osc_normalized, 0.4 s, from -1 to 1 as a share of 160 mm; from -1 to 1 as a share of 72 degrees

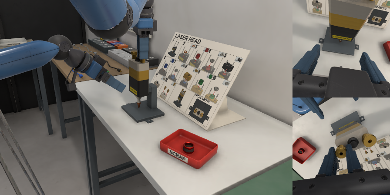R 543 154 241, 0 0 -100, 43 90 0, 25. L 455 200 143, 76 -13 -64, -17 -98 0, 94. Base. Camera 15 -511 453, 58 71 -40, 77 -63 0

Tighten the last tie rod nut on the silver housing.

[0.004, 0.004, -0.007, 0.000, 0.000, -0.719, 0.66, 0.000, 0.000, 0.000, 0.000, 0.000, 0.000, -1.00, 0.000, 0.000, 0.000]
